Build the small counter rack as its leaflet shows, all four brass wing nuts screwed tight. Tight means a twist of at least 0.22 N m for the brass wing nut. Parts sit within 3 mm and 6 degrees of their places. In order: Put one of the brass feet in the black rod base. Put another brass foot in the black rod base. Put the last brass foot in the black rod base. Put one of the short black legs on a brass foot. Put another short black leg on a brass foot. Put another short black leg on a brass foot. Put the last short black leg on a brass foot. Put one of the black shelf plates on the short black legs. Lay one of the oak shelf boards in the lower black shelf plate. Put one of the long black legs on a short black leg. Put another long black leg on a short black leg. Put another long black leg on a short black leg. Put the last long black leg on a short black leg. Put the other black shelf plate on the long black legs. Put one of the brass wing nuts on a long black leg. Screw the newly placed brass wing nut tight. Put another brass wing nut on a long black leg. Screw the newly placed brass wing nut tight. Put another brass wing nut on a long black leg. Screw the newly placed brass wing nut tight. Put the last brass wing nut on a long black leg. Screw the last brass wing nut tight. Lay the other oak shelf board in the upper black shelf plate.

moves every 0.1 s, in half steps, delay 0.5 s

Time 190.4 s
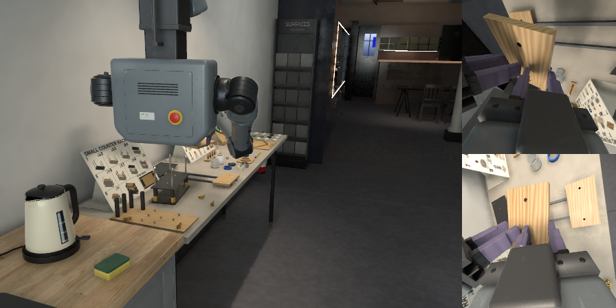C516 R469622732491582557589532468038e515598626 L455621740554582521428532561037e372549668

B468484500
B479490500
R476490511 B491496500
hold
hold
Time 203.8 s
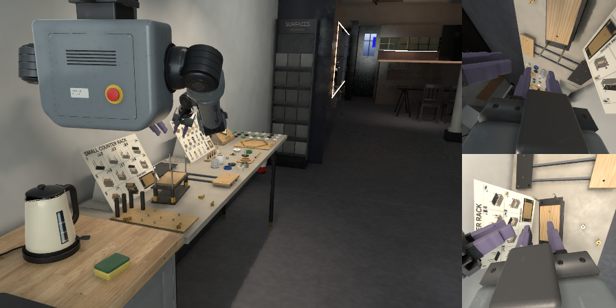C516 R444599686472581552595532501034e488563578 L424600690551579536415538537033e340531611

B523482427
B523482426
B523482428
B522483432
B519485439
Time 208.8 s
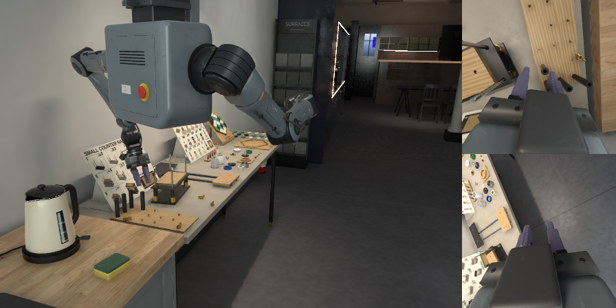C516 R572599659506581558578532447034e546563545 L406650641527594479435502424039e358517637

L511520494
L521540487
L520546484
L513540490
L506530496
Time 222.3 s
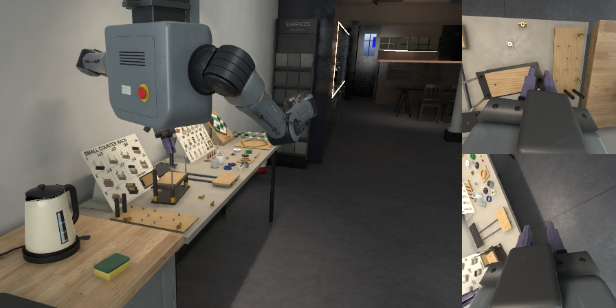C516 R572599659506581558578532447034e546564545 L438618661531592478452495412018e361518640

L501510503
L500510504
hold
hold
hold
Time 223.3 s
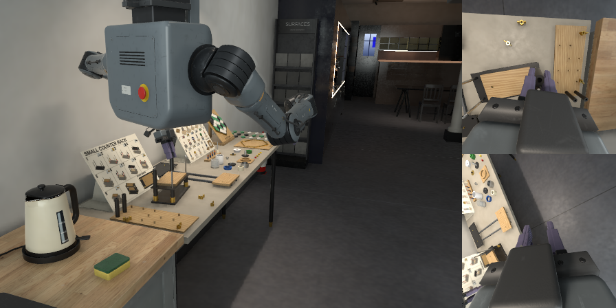C516 R572599658506581558578532447034e546564545 L438623661531592477452494413018e363520641

L500566500
L500564500
L498552499
L498534499e514512508
L500518500500500500515e510504507
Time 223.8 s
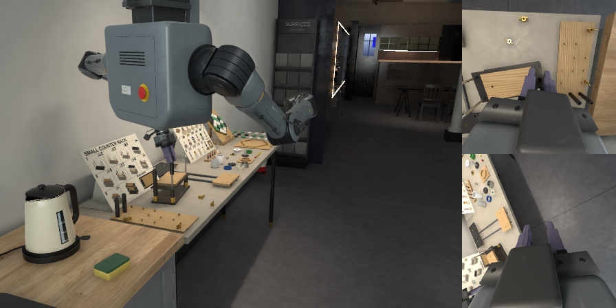C516 R572599659506581558578532447034e547564545 L438629660530594483452499412018e363521641

L499506502
hold
hold
hold
hold
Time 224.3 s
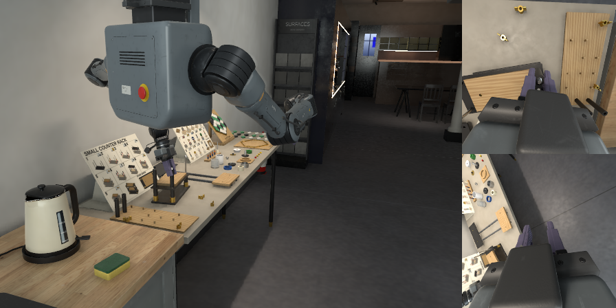C516 R572599659506581558578532447034e546563545 L438644660530594483452500412018e368528645

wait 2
L483482508
L466460518500500500506
L460440522500504500500
L461432514500510500500
L451446488500516500500
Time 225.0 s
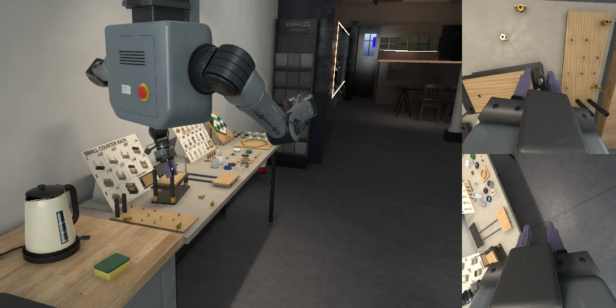C516 R572599659506581558578532447034e546563545 L438645660530594483452500412033e369528645

L432468460500520500500
L420488442498522499500
L417500441500524500500
L418512441500524500500
L418524441499524502500
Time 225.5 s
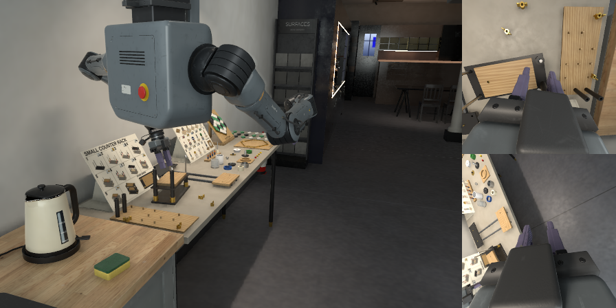C516 R572599659506581558578532447034e546563545 L430633664530594482449500414039e362520641

L423538446500524500500e492492488
L429554452500524500500e498506499
L437566458500522500500e508520512
L448570465500520500500
L463558475500516500500
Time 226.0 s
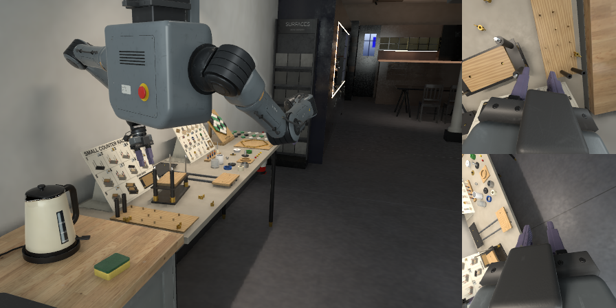C516 R572599659506581558578532447034e547563545 L409630650525594477432500427039e353509631

L475540483502512501500
L486524492
L493512497500502500500
hold
hold
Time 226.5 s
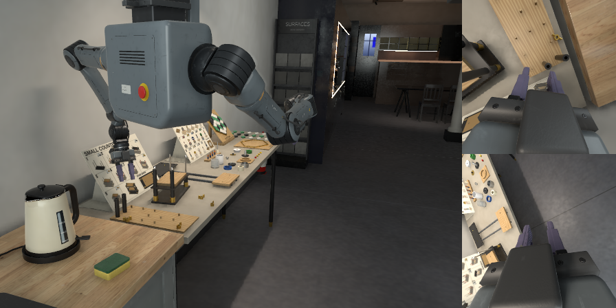C516 R572599659506581558578532447034e546563545 L391645637520594472418500443039e354511632

hold
L507520488
L513540479
L512546477
L508540486
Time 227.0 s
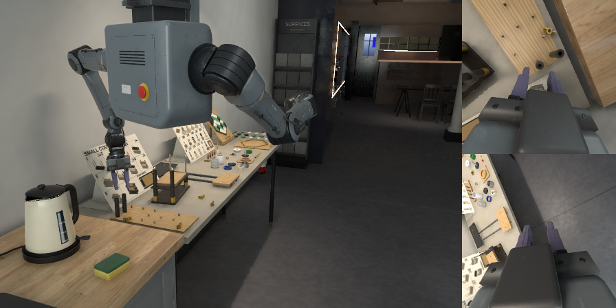C516 R572599659506581558578532447034e546563545 L387651634518594471415500448039e356515634

L502530494
L501518498
L500508500
hold
hold
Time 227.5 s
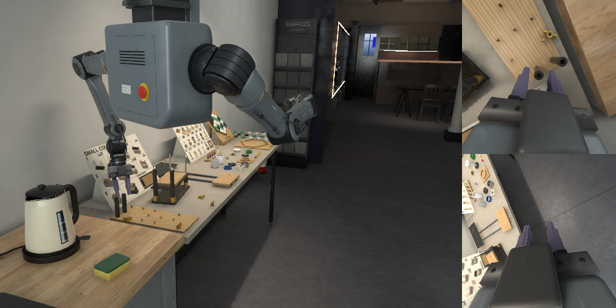C516 R572599659506581558578532447034e546563545 L389659631518594471415500448039e358520637

L500498500499500502461
hold
hold
hold
hold
hold
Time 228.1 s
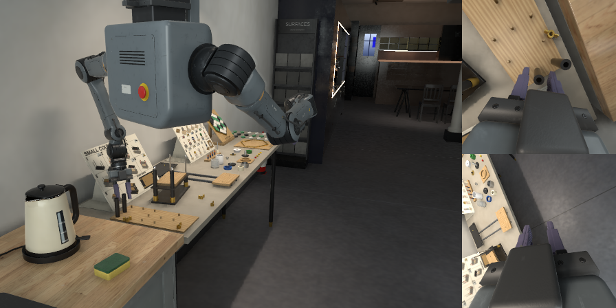C516 R572599659506581558578532447034e546563545 L389663630518594471415500448039e360524639

hold
hold
L501474503
L503448508
L511440531503490499500
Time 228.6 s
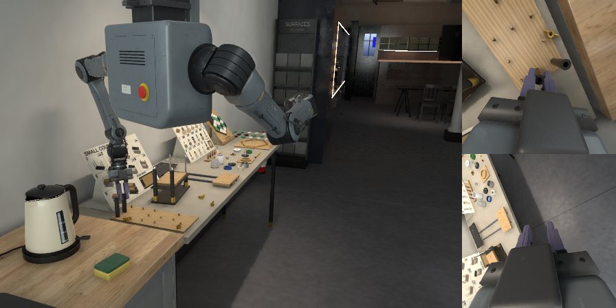C516 R572599659506581558578532447034e546563545 L389663630517594470415499448018e360524639

L524442551501478498500
L534450569501470498500
L537458581501466498500
L539462586500464500500
L539460586502466501500
L540458584503466499500
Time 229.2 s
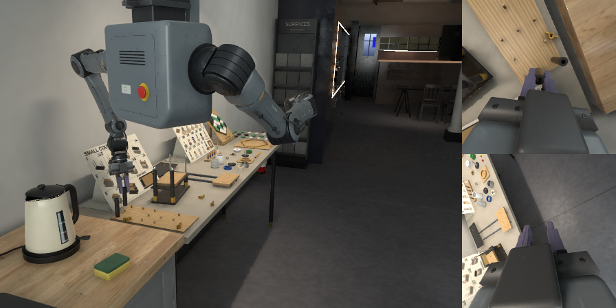C516 R572599659506581558578532447034e546563545 L390654633518594472416500445018e357517636

L538458584503464499500
L537460586503464499500
L537462587501466498500
L537462587501466498500
L537462586503466499500
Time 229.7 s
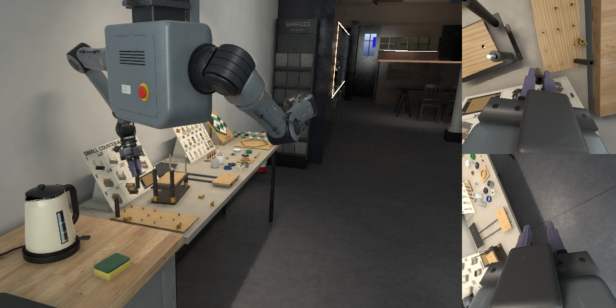C516 R572599659506581558578532447034e546563545 L401640657527594481440501420018e356513634

L538462584502466501500
L537462586502464501500
L537462586503464499500
L536462585503466499500
L534462584503466499500
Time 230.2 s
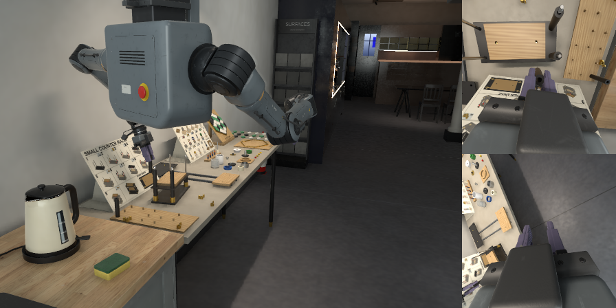C516 R572599659506581558578532447034e546563545 L411630679533594492467503406018e357514636

L534466580502468501500
L525482559502476501500
L517500538502484501500
L506508518
L502508505
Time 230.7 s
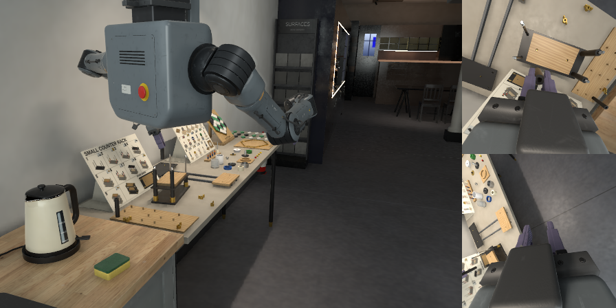C516 R572599659506581558578532447034e546563545 L422619704534594506503505400018e365520643

hold
hold
hold
L500502500
L502506501501500498500
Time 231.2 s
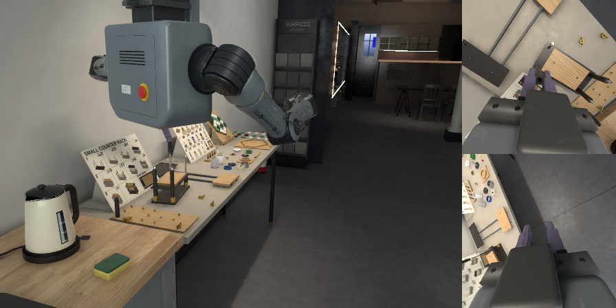C516 R572599659506581558578532447034e546563545 L427616716532594512519506402018e371524647

L502510501
L500510500
L500510500
L500512500
L500512500
L500510500
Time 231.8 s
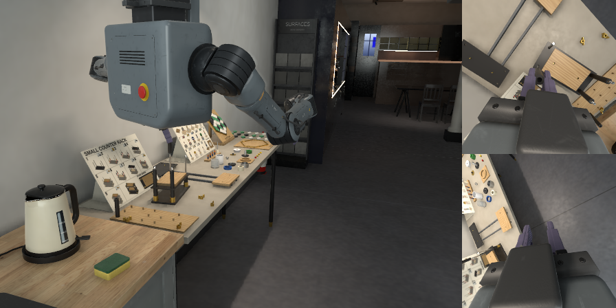C516 R572599659506581558578532447034e546563545 L427618716532594512519506402018e371524647

L500510500
L501512498
L501510498
L501506498
L501502498498500499500
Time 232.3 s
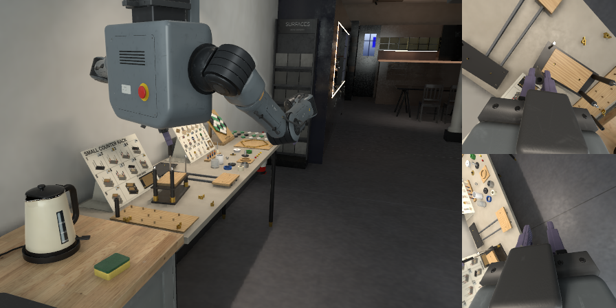C516 R572599659506581558578532447034e546563545 L427620716532594512519506402018e371525647

hold
hold
L499508502494500499500
L499516506488500497500
L499528506490500498500
